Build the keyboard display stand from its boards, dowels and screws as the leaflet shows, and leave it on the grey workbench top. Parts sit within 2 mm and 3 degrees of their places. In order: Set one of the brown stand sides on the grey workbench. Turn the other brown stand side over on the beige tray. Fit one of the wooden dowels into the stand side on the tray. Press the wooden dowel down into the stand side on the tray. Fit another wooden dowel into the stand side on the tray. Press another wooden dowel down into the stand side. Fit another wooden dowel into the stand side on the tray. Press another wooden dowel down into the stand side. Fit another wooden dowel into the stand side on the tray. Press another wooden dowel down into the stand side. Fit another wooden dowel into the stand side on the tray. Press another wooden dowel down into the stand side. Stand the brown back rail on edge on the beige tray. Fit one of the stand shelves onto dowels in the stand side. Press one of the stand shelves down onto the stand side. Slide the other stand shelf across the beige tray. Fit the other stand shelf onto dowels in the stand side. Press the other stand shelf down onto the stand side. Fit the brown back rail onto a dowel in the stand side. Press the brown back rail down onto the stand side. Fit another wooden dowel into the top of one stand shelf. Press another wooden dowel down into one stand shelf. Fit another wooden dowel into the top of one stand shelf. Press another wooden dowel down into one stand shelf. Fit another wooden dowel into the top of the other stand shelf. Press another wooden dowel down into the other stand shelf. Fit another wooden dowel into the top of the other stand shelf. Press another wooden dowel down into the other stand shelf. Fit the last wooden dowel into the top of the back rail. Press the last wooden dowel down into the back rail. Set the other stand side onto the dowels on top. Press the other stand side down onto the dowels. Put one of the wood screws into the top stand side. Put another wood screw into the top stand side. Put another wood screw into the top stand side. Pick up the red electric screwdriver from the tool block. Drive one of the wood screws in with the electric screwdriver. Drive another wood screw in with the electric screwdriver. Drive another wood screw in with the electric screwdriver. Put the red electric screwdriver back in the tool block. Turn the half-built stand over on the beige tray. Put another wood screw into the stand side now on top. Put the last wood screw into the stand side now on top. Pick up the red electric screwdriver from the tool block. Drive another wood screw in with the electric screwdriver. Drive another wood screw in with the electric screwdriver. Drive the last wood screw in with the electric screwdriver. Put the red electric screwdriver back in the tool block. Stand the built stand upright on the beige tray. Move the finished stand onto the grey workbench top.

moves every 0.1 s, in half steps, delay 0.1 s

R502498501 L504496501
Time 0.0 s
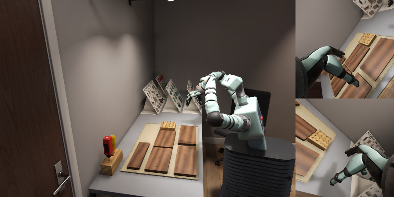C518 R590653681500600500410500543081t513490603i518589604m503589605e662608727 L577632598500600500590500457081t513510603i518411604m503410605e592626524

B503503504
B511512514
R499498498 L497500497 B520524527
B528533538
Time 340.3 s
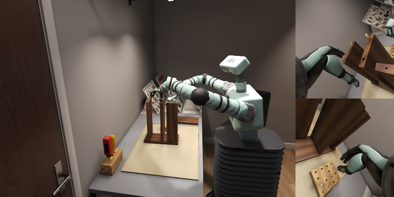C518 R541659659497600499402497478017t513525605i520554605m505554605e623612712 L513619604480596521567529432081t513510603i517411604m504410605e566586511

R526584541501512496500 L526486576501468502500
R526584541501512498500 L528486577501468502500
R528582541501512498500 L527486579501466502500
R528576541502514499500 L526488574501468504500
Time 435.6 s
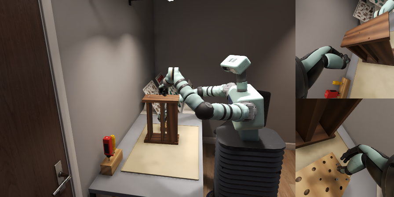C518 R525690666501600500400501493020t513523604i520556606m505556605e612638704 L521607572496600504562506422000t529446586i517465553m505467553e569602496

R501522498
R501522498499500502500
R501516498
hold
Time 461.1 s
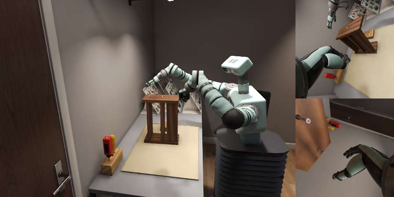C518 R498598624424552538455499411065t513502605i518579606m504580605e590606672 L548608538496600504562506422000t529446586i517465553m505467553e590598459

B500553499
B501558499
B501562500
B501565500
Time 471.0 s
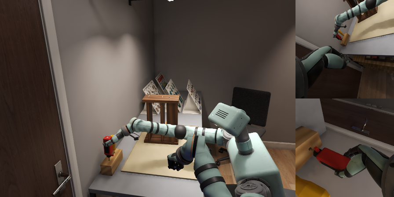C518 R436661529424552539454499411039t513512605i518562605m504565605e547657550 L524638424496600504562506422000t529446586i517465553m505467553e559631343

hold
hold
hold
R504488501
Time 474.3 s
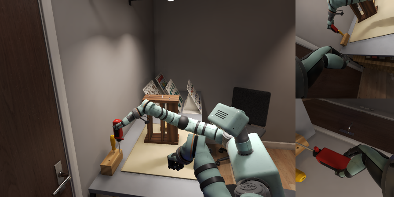C518 R457632524424552539454499411038t513512604i518562606m504564605e554645562 L524638424496600504562506422000t529446586i517465553m505467553e559632343

R575480484
R575480484
R575482484
R575482484501500498500
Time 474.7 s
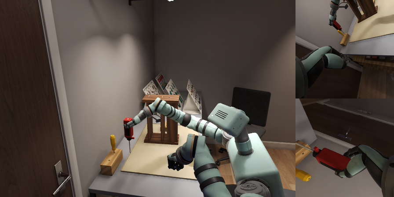C518 R473629521424552539454499411038t513512604i518562606m504564605e560643569 L524638424496600504562506422000t529446586i517465553m505467553e558632343

R577480485
R577480487
R570482487499500498500t501519496i499485496
R544488492
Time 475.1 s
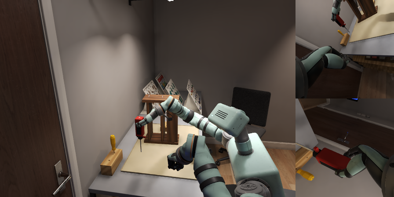C518 R488626518424552539454500411038t513512604i518562606m504564605e564640573 L524638424497600504562506422000t529446586i517465553m505467553e558632343

R516492496
hold
hold
hold
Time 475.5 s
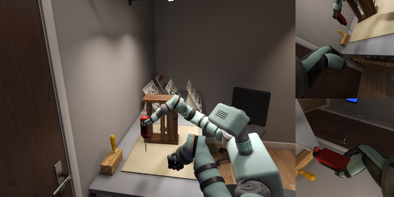C518 R493625517425553539454500411038t513512604i518562605m504564605e566638575 L524638424497600504562506422000t529446586i517465553m505467553e558632343

hold
hold
R502494499
hold
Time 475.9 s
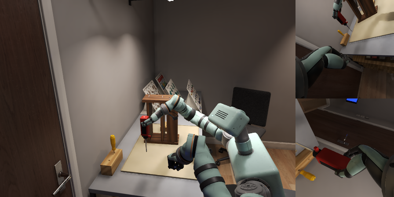C518 R493625517425553539454500411038t513512604i518562605m504564605e566638575 L524638424496600504562506422000t529446586i517465553m505467553e558632343

hold
hold
R504494501
R506488500e501494498 L504490499e500494500
R506478500e505482497 L506480500e502484501
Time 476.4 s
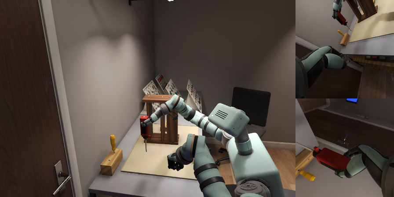C518 R493625516425553539454500411038t513512604i518562605m504564605e566637574 L524638424497600504562506422000t529446586i517465553m505467553e559631343

R508466500t502520497e509470496 L508470500e502474499
R509460498501500502500e514464496 L506462500501500502500e504466501
R509454498e514456494 L506456500e506460502
R506450500e511456491 L504452499e498460506
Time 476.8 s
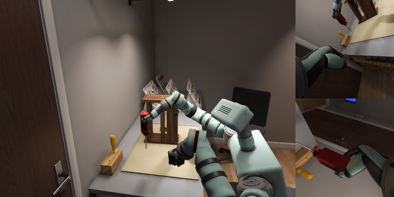C518 R493618516424552539454500411038t514512604i518562605m504564605e569631574 L524632424496600505562506422000t529446586i517465553m505467553e560626342

R502446501e512452489 L502448501e496458507
R502450501e513452491 L502450501e501454504
R504454501e513454491 L502454501e505454504
R504458499t499520496e510458493 L504458501e505458504
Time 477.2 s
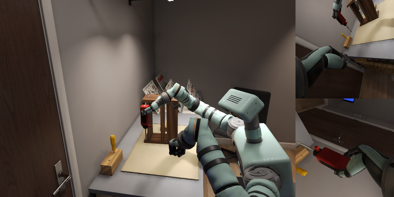C518 R494608516424552539454500411038t515512605i518562605m504564605e572619572 L525621424496600505562506422000t529446586i517465553m505467553e561616343

R504464499e509468492 L504466501e503468503
R502466501e506470493 L502468501e501470502
R502466501e508468494 L500466500e501468502
R504460501e509464492 L502460499e501464502
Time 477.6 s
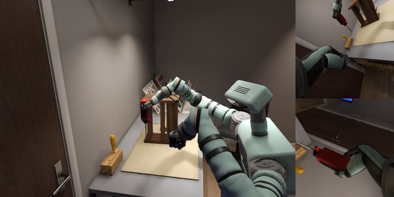C518 R494600516424552539454500411038t514512605i518562605m504564605e575611571 L525613424496600505562506422000t529446586i517465553m505467553e563607343

R504454499e509460490 L504456499e503460503
R504456499e509458492 L504458501e503458503
R504458501e509460492 L504460501e503458505
R501456502e507460492 L502456501e503458505
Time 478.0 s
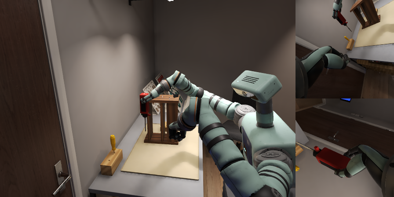C518 R494590516424552539454500411038t514512605i518562605m504564605e578599569 L525604424496600505562506422000t529446586i517465553m505467553e565596344

R502458501e507460492 L500458500e501460504
R502458499e507460492 L502458501e501460504
R502456501e507458492 L502456501e503458505
R504460501e504462493 L502462501e501462504
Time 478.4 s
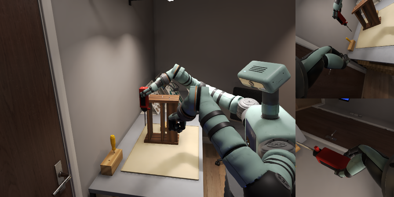C518 R493582516424552539454500411038t514512605i518562605m504564605e579592568 L524596424496600505562506422000t529446586i517465553m505467553e566589344

R504460501e504464493 L504462501e501464504
R502458501e504462493 L502460501e501462504
R502460501e504462493 L502460501e501460504
R502456501e504458493 L502456501500500500500e501456504
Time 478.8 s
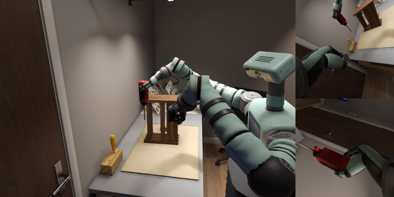C518 R493573516424552539454500411038t514512605i518562605m504564605e581581566 L524586424496600505562506422000t529446586i517465553m505467553e567577345

R504454501e504456493 L502454501e501456504
R504454501e502458492 L502456501e501456504
R502460501500500500500e502460492 L502460501e501458502
R502466501e504464495 L502466501500500500500e502460501
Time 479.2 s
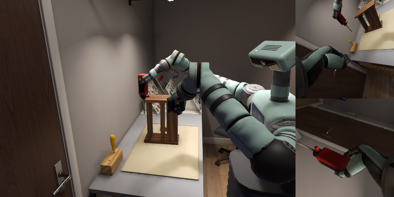C518 R493565516424552539454500411038t514512605i518562605m504564605e582574565 L524578424496600505562506422000t529446586i517465553m505467553e568570345

R502476501e501474496 L502476501e502470501
R502484501 L502486501e499484502
R504492501501500498500
hold
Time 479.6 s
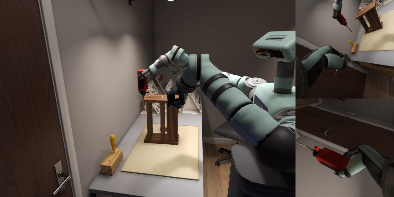C518 R493560516425553539454500411038t514512605i518562605m504564605e583568565 L524573424496600505562506422000t529446586i517465553m505467553e569563345

hold
R504492499
hold
R508492500 L499500504
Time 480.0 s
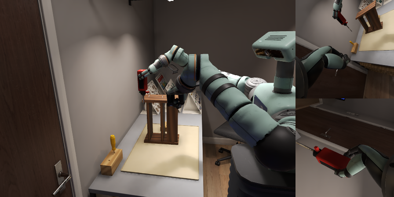C518 R492560517425553539454500411038t514512605i518562605m504564605e583568565 L523573424496600505562506422000t529446586i517465553m505467553e569563345

R513494498 L476524512498500499500
R520496497 L453548520
R520496497 L443556523
R520494497499498502500 L441558523
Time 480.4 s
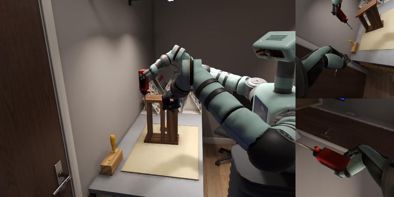C518 R495560516425553539454500411038t514512605i518562605m504564605e583568566 L518579426497600504562505422000t529446586i517465553m505467553e564567347

R522494496 L442558521
R524494497 L444556521
R524492497 L444556521
R524494497 L444558521
